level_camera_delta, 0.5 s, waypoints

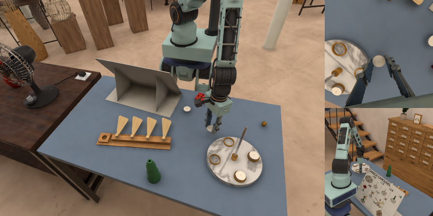R 160 698 519, -6 100 -2, -44 -1 90, 36. Base. Camera 771, -6 73 68, 100 9 0

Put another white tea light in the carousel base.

R497499402496430504489 B500499500
